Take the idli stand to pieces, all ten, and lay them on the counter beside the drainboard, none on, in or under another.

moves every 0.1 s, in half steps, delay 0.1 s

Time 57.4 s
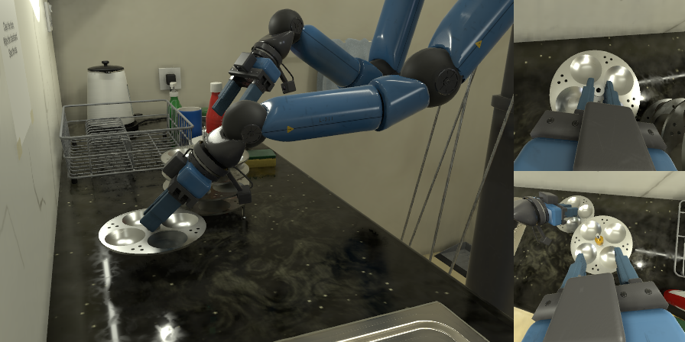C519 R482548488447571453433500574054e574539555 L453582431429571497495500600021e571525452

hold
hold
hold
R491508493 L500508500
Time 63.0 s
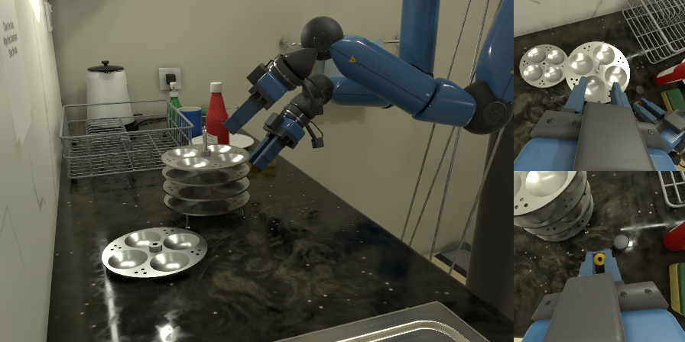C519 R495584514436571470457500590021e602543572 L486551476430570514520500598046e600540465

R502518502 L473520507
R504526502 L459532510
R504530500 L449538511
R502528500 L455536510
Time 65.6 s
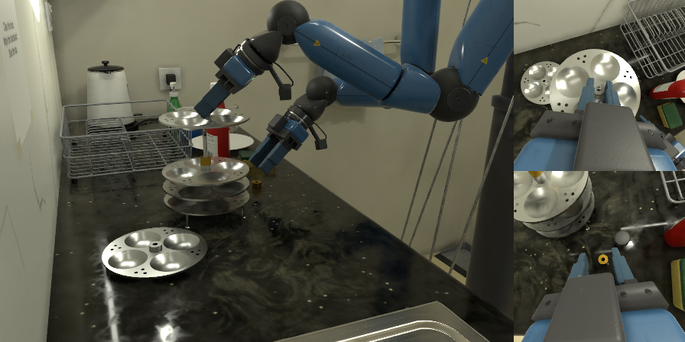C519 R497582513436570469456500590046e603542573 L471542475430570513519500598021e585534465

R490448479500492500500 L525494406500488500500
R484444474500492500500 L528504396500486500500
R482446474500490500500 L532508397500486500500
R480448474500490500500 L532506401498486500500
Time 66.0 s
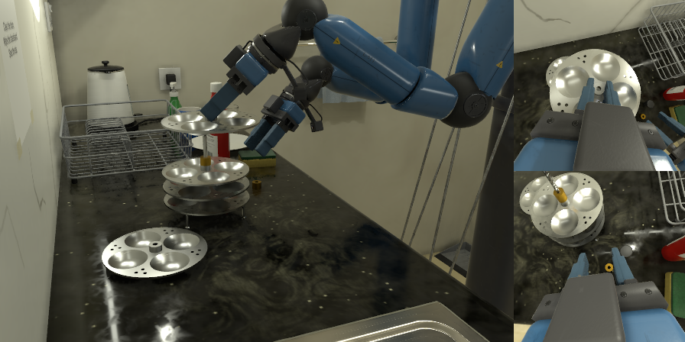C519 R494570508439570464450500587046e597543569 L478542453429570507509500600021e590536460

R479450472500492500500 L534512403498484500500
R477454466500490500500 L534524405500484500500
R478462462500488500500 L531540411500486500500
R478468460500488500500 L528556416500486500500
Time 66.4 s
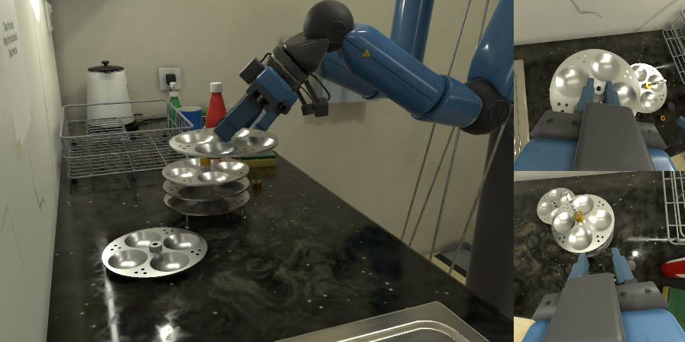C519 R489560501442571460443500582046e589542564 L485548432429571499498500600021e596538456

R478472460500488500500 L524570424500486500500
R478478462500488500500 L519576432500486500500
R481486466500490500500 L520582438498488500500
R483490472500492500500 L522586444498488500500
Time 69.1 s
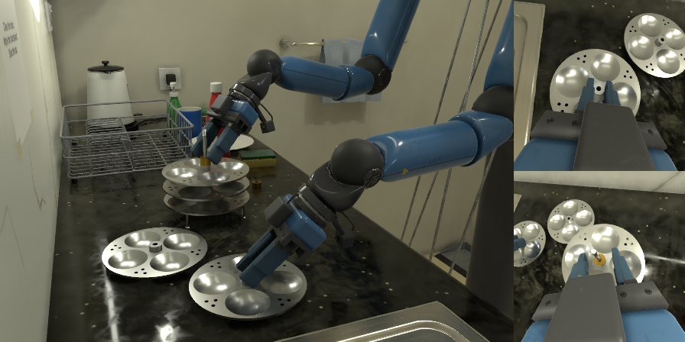C519 R470568478448571453433500574046e567536550 L494592406431571486480500598021e603540453

hold
hold
hold
hold
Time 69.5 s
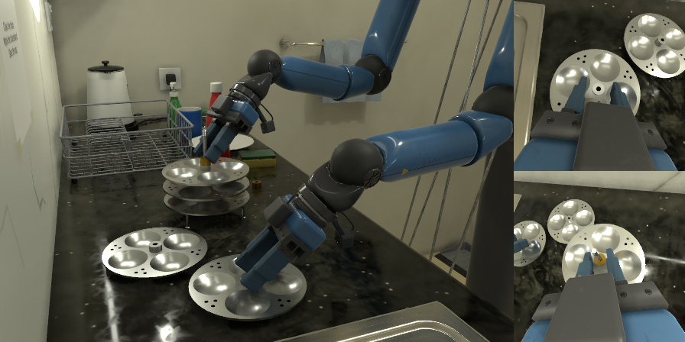C519 R471568478448571452433500574021e568536550 L494592406431571486480500598046e603540453

hold
hold
R498490500 L502492500
R498472502 L506480503
R498450500 L509466509
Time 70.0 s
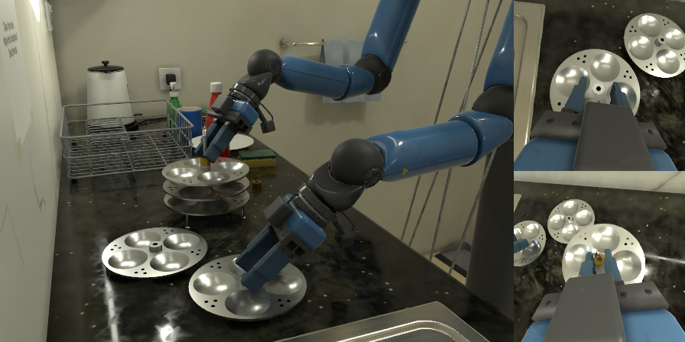C519 R470567478448571453433500574021e567536549 L494591406431571486480500598046e604540453

R498430498 L508452517
R498420498 L503444532500506500500
R494418497 L495442554500512500500
R499428510500502500500 L487444567500514500500
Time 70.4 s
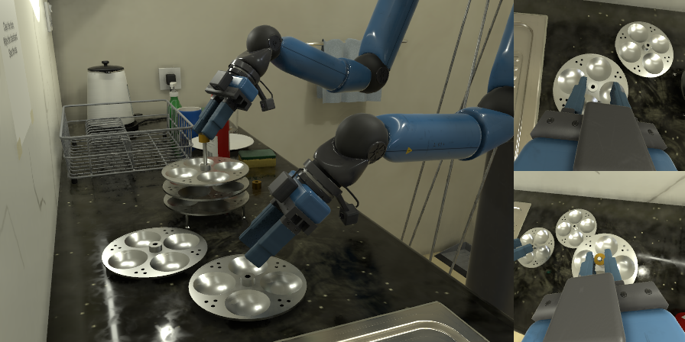C519 R470552478448571453433500574021e564534547 L495580411430571488483500599046e607541456

R513444533500504500500 L485448573500516500500
R530466559500508500500 L486452579500516500500
R544484583500512500500 L488456581500516500500
R553500594500512500500 L490460583500516500500
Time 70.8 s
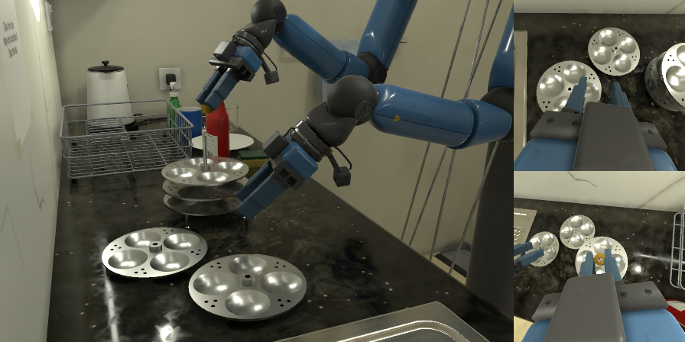C519 R474541487446571455436500577021e569537552 L492569428430571496495500600046e607541458

R553514594500512500500 L488466583500516500500
R551530590500514500500 L486474585500516500500
R550548585500514500500 L485480587502514500500
R545566577500514500500 L487484589502512500500
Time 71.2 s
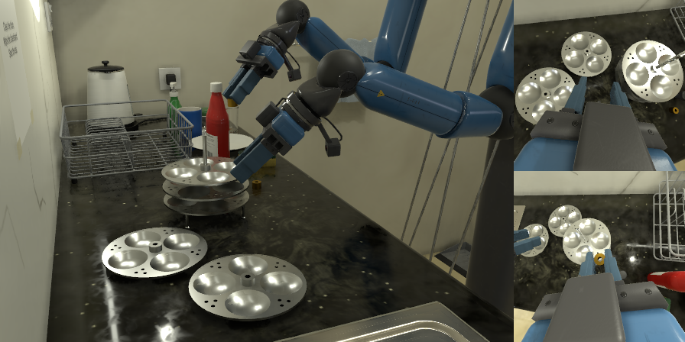C519 R486546507441571461444500583021e586542564 L489562447430571504506501600046e606541461

R538582566500512500500 L489488591500512500500
R531594555500510500500 L491492588500512500500
R526598545500510500500 L492494580502512500500
R523594536500510500500 L494496564502510500500
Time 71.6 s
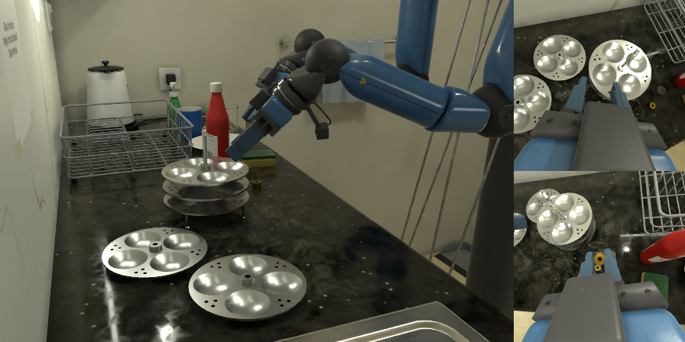C519 R493564521438571466452500587021e603542571 L487560466430571510515500599046e604541464

R519586530502508500500 L495496546500508500500
R514570523502506500500 L499498530
R510548517500504500500 L500498516500502500500
R509526511500504500500 L501500506
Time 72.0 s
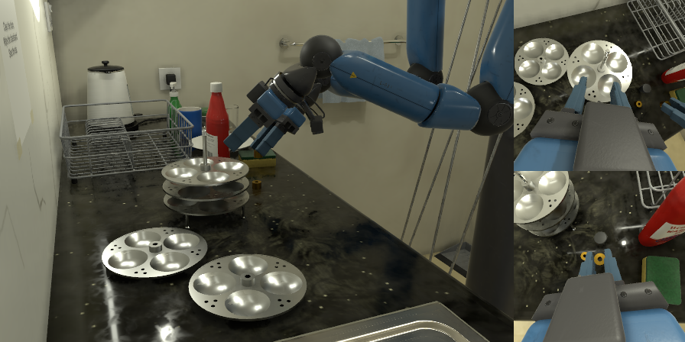C519 R497582527436571469456500590021e610542574 L486559476431571513519500598046e603540465

R506510505
R502502500500500500500
hold
hold
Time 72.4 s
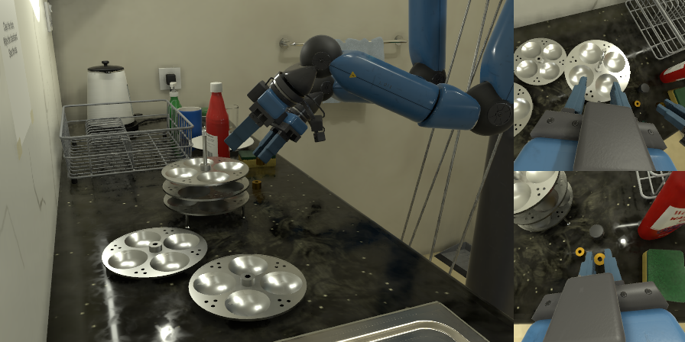C519 R498584528436571470457500591021e610542574 L486559476431571514520500598046e603540465

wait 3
R500498500 L502500498
hold
L500500500
hold
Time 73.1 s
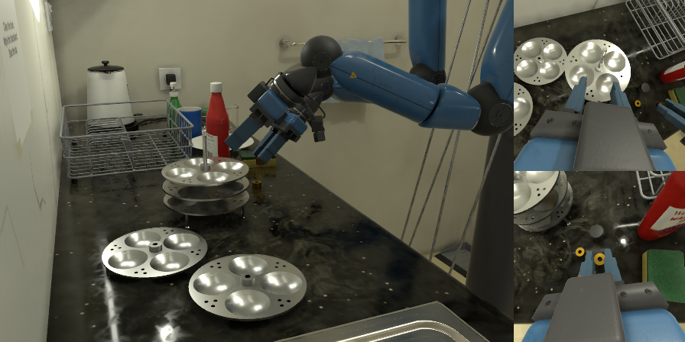C519 R498584528436571470457500590021e610542574 L486559476431571514520500598046e603540465

R500500500 L498500502
R500508502 L488508503
R500518502 L473516507
R498526500 L457526510
R498530498 L445536511
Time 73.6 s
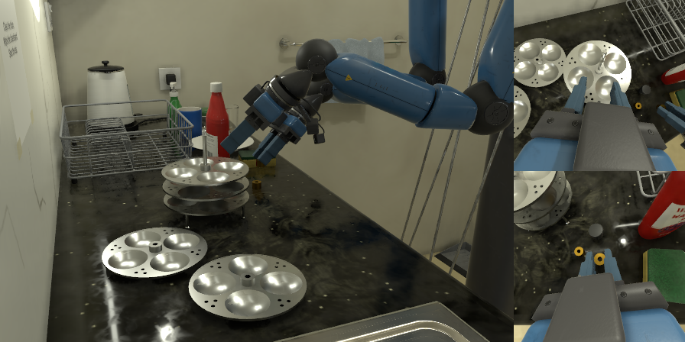C519 R498587529436571470458500591021e610542574 L482562477431571514520500598046e598539466

R500528498 L449536509
R504524500 L461530508
R504520500 L473526507
R504516500 L481522504
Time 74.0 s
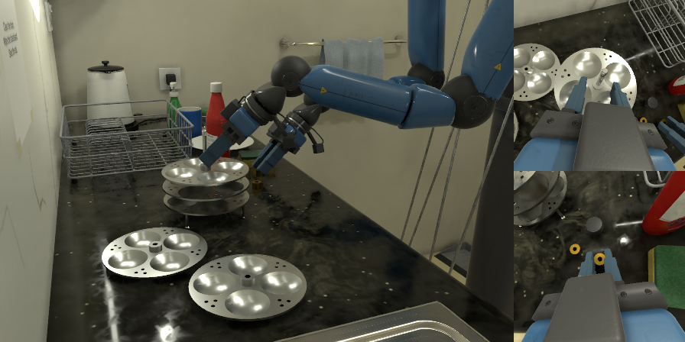C519 R498593528436571470457500591021e610542574 L471570479431571514520500598046e591537466

L492512501
R502502500
hold
hold
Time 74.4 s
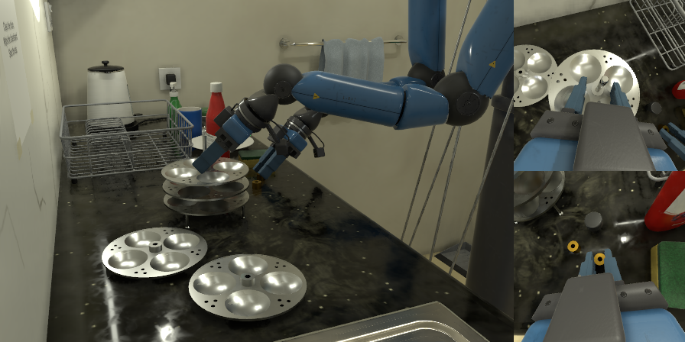C519 R498595528436571470457500590021e610542574 L469572479431571514520500598046e590536467

R500500500500500500525 L500502500500500500466
hold
hold
hold
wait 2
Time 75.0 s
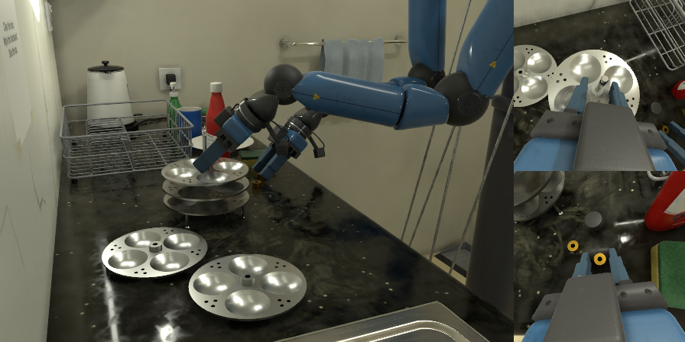C519 R498595528436571470457500590046e610542574 L469572479431571514520500598027e590536467

hold
hold
L500498500
R502494500 L500484500
R504486502 L500462500
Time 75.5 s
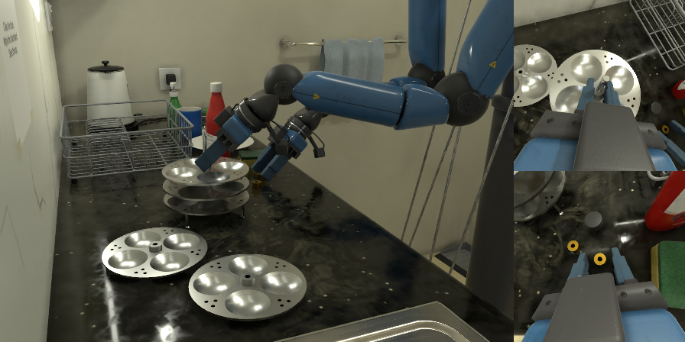C519 R498595528436571470457500591046e610542574 L470572479431571514520500598021e590536467

R506478503 L498438502
R506470503 L498424504
R504462498 L498418502
R501458492500498500500 L498416500
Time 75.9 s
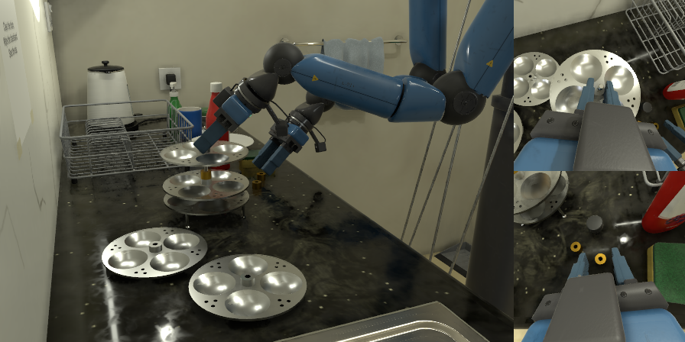C519 R499589529436571470457500590046e611541574 L469558480431571513520500598021e587535467

R494456479500494500500 L505420494
R487456469500492500500 L517430488500498500500
R482456462500490500500 L546458464500494500500
R480456460500490500500 L574488441500490500500
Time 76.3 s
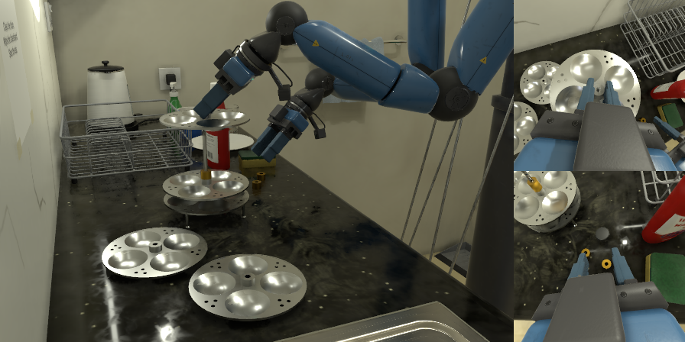C519 R497579524437571467453500588046e607542573 L472542477431571513518500598021e587535466

R482458460500490500500 L585502430502488500500
R482462460500490500500 L588504426500486500500
R478468458500490500500 L588506428500486500500
R476474455500490500500 L585508430500486500500
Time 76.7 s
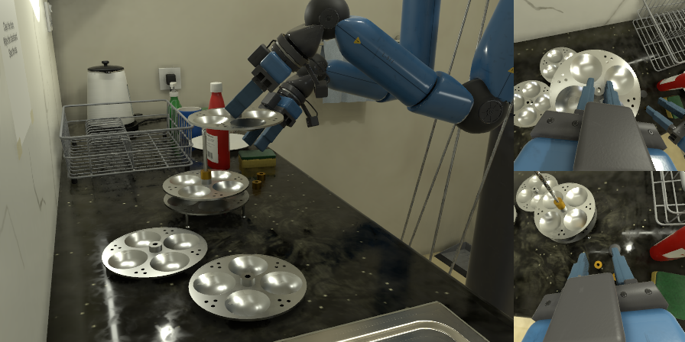C519 R493571515440571463447499585046e598543570 L491542462430571506509500600021e604541463

R478476454500490500500 L585520430498486500500
R479476452500492500500 L585536432498486500500
R479482450500492500500 L579550435500486500500
R481486450498490500500 L572558439500486500500
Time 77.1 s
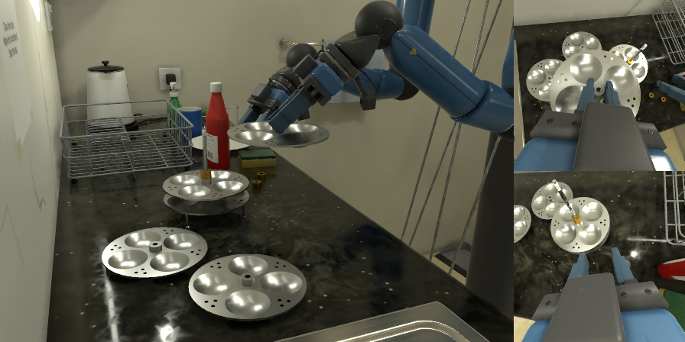C519 R488566504443571459441499581046e589542565 L510548447429571499499500600021e623543464

R482490454498490500500 L566566446500488500500
R484492458500492500500 L563574452500488500500
R485494464500494500500 L561582454500486500500
R487496471500494500500 L559586454498486500500
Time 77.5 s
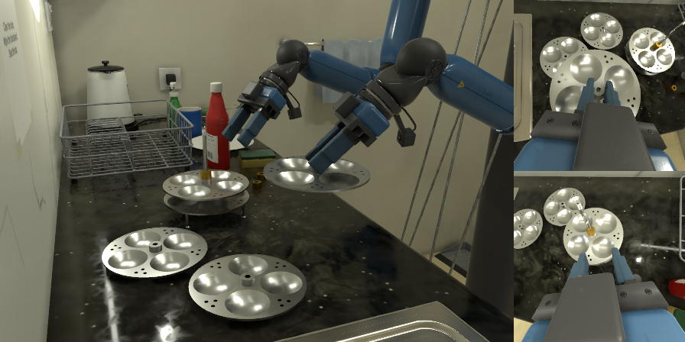C519 R484564494446571455436500577046e582541560 L524563435430571493489500599021e638541471

R488496475 L553578457498488500500
R492496481500496500500 L546564462500490500500
R495496487 L535546471500492500500
R497500494 L524530482
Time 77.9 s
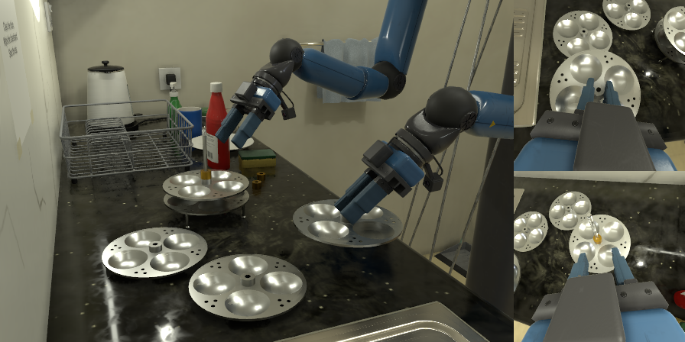C519 R482563489447571453433500574046e578540558 L535579426430571487481500598021e644540478

L511514493
L504502498500498500500
hold
hold
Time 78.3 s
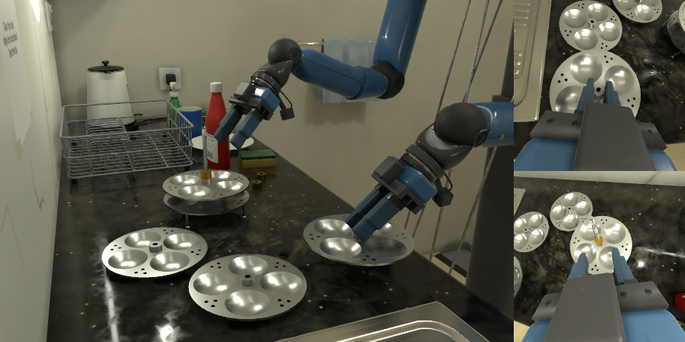C519 R481563488447571453433500574046e578540557 L537582425431570485479500598021e644539478

R491506491 L500506500
R480516482 L500516500
R467528473 L498526500
R459538466 L498530502
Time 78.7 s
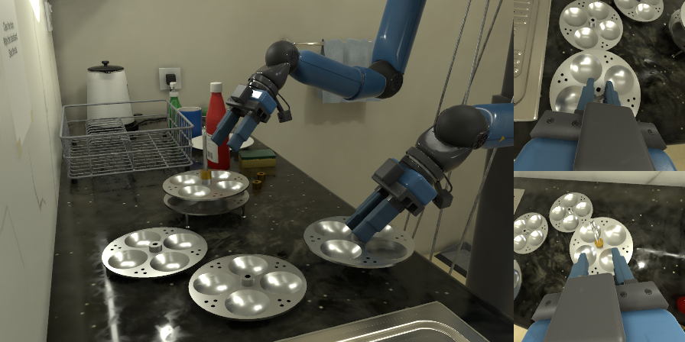C519 R478566486447571453433500574046e574539555 L537585425431570485479500598021e644539478

R463534468 L500528500
R472530475 L502522500
R482524482 L504516500
R489518489 L504512500
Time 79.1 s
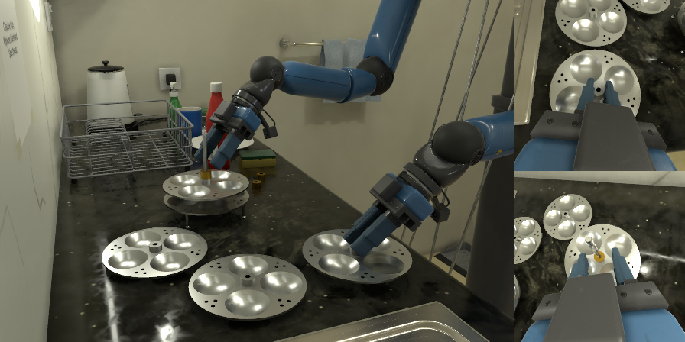C519 R471573479447571453433500574046e568536550 L537591425431570485479500598021e644540478

R494510495 L502508500
hold
hold
hold
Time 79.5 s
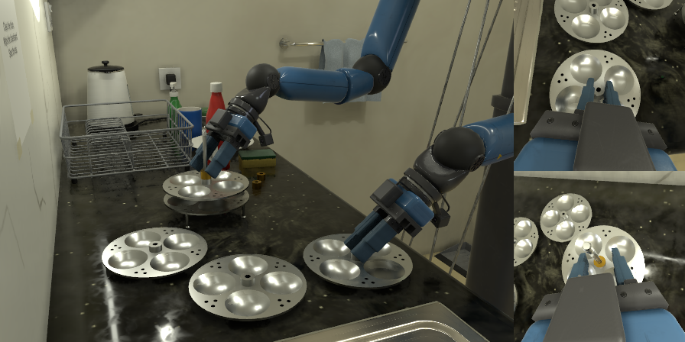C519 R469575478447571453433500574046e567536550 L537592425431571485479500598021e644540478

R500500500500500500466 L500498500500500500525
hold
hold
hold
hold
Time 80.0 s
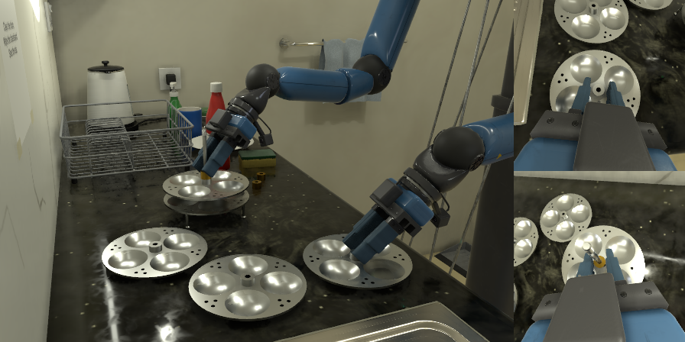C519 R469575478447571453433500574021e567536550 L537592425431570485479500598046e644540478

hold
R500490500 L502494502
R500474500 L506484503
R500454500 L506470505
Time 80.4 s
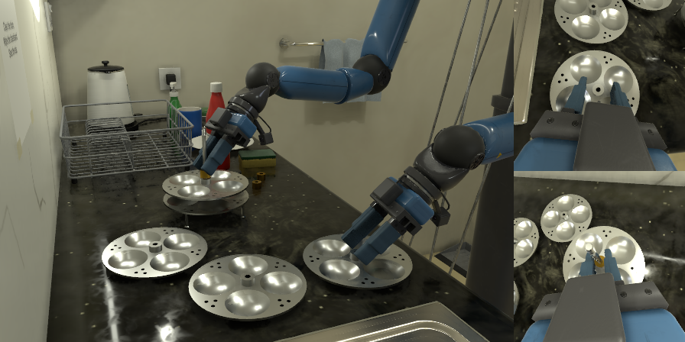C519 R469573478447571453433500574021e567536550 L538590425431570485479500598046e644539478

R500438502 L503456506
R500428500 L490452517500504500500
R500422498 L471458533500510500500
R500422496 L453462546500514500500
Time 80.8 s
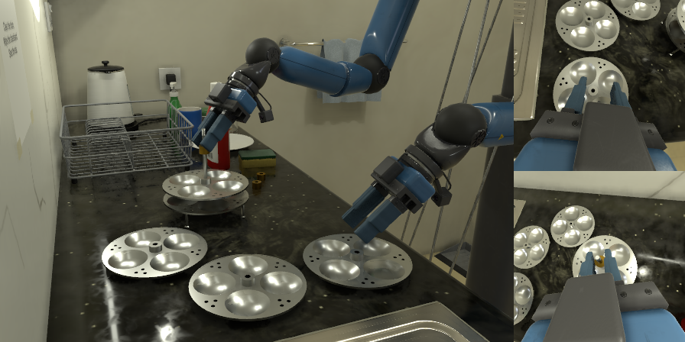C519 R470557478447570453433500574020e565535548 L535581429430571488483500598046e645539477

R500424498 L443466553500516500500
R510430505 L438470554500516500500
R528442517 L440472556500516500500
R551466533500502500500 L440474558500516500500
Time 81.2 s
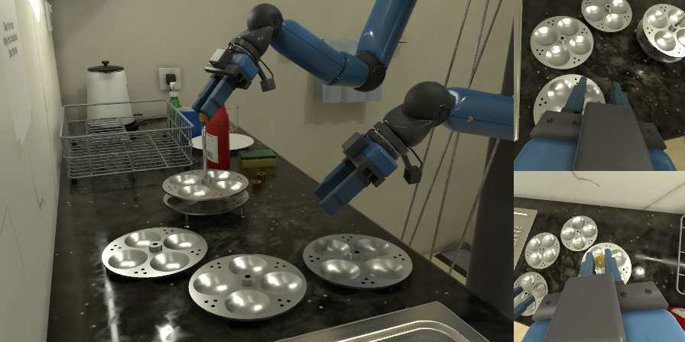C519 R472542479447571453433500574020e564534547 L522574441429571496494501600046e639541470

R571490549 L440476556502514500500
R585508557500502500500 L442480555502514500500
R587518559500504500500 L442482557500514500500
R583532556 L440486560500512500500
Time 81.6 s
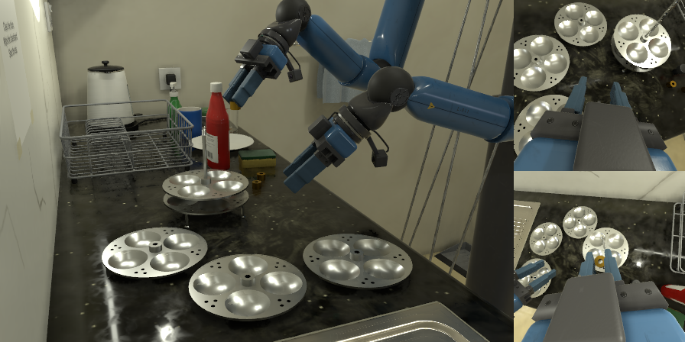C519 R489543491446570454435500576020e579540557 L509570453430571503505500600046e627543465

R573550551500502500500 L438492560500512500500
R560568542500502500500 L438494560500512500500
R543580530500502498500 L440492556500512500500
R528590517 L447492551502510500500
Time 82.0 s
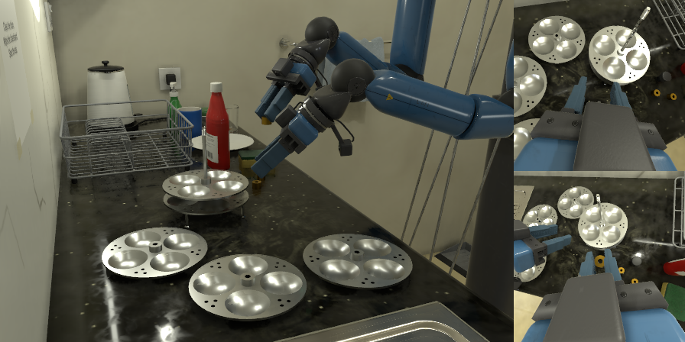C519 R503556501445571455436500577020e597543569 L495568466430571509514501599046e614542464

R515600508500502500500 L453494548502508500500
R510596503 L462496540500508500500
R510584503 L471496529500506500500
R508564503 L482496518500504500500
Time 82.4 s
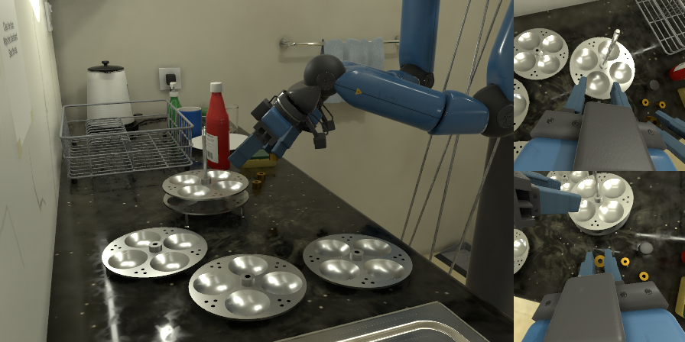C519 R505577502445571456437500578020e603542574 L486567475431571513519500598046e605541465

R504544502500502500500 L491498507
R502524500
R502508500 L500498500
hold
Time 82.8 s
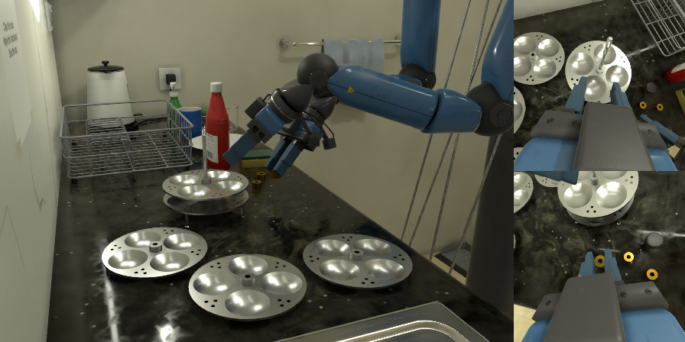C519 R506584502445571456438500578020e604542574 L485567476431571514520500598046e604541465

hold
R500508500 L488508503
R500518500 L473518507
R500526498 L458528514
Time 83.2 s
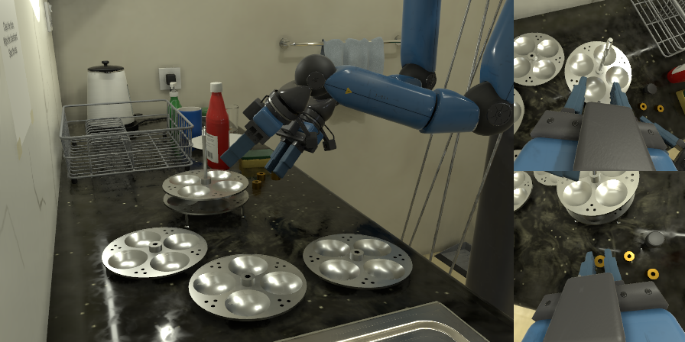C519 R506586502445571456438500578020e604542574 L482569477431571514520500598046e601540465

R500532498 L450534517
R500530500 L454534516500502500500
R500524500 L463530510
R500518500 L474524503
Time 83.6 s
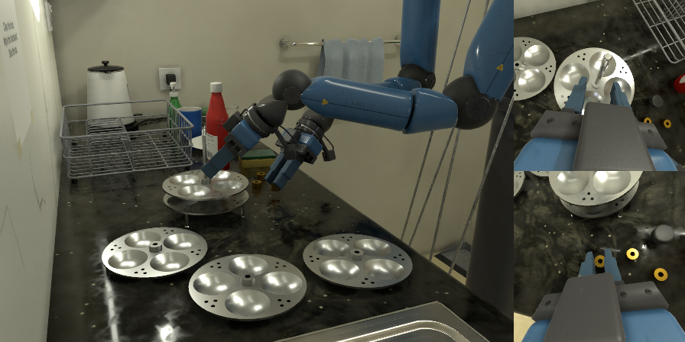C519 R506592502445571456438500578020e603542574 L472576480431571514521500598046e592537467

R502514500 L482518500
L492510499
hold
hold
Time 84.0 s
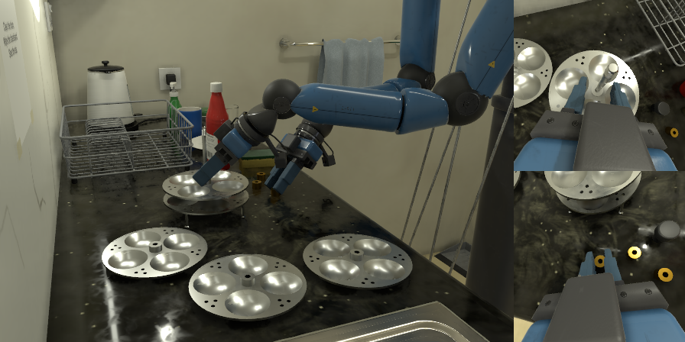C519 R506594502445571456438500578020e603542574 L469579480431571514521500598046e589536467

R500500500500500500525 L500500500500500500466
hold
hold
hold
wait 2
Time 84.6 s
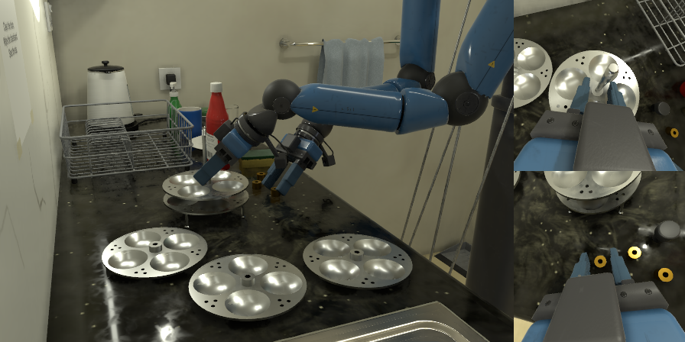C519 R506594502445571456438500578045e603542574 L469579480431571514521500598022e589536467

hold
hold
L502496500
L500482500
L498462502
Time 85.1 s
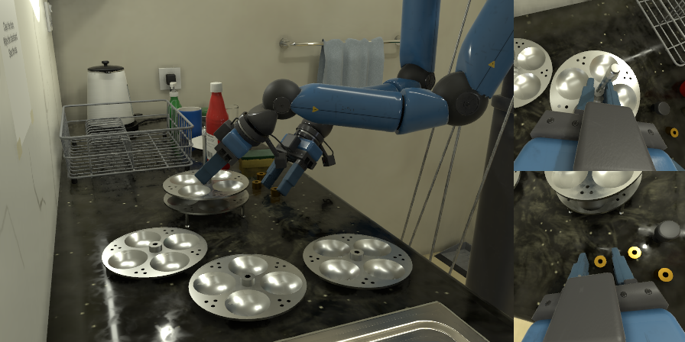C519 R506594502445571456438500578045e603542574 L469578480431571514521500598021e590536467

L500444500
L502430500
L500424500
L500424500
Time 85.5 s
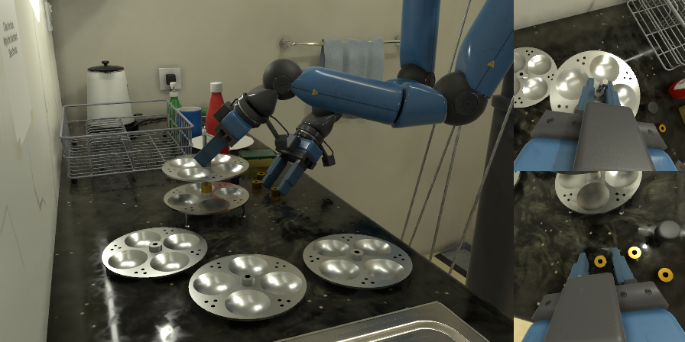C519 R506594502445571456438500578045e603542574 L469565480431571514521500598021e588536467

L500426498
L500426498
L508426497
L519430494
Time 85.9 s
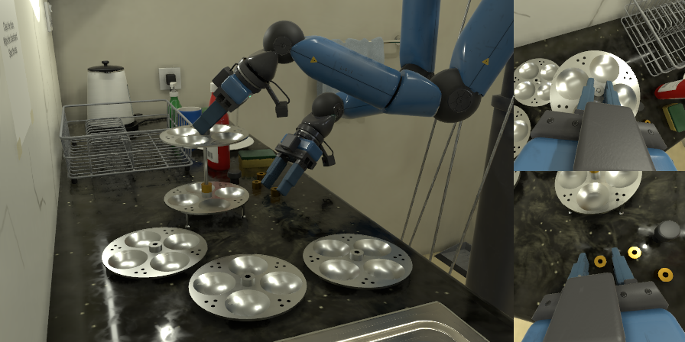C519 R506594502445571456438500578045e603542574 L470549480431571514521500598021e585534467

L547454489500498500500
R502496500 L576480483500496500500
R506484503 L595496479500496502500
R505470507 L602504480500496500500
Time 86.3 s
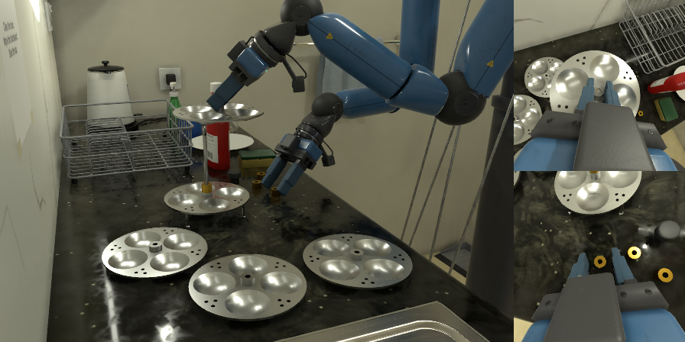C519 R506594502445571456438500578045e604542574 L482541477431571513519500598021e595538466

R497450512 L604508486500496500500
R484436515500498500500 L603514490500496500500
R460432514 L601530490500496500500
R439436510500496500500 L594548487500496500500
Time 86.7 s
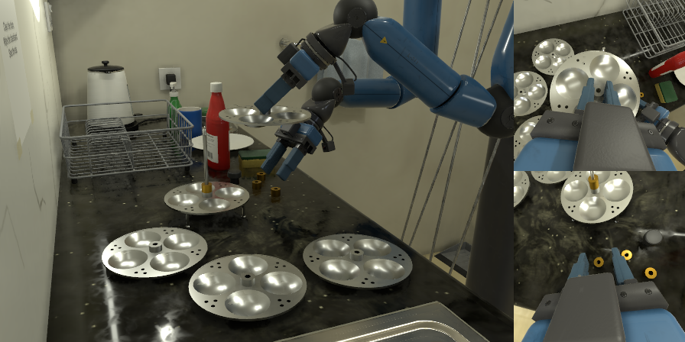C519 R504582504445571456437500578045e603542573 L505543474430570511516500599021e618543465

R425446490500496500500 L576568487500496500500
R421458468500496500500 L551584489500496500500
R435472449 L527598493
R454484439500498500500 L510600499
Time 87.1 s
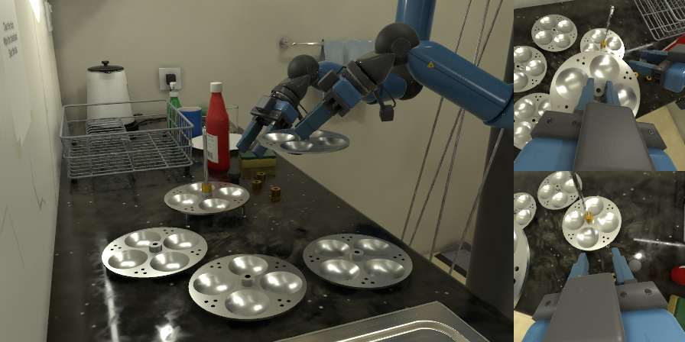C519 R488571500446570454435500576045e587542564 L519559471430570509513501599021e638542464

R467494444500498500500 L504590502500498498500
R478498460500498500500 L502574502
R490500477 L502554500
R497500490 L504534498
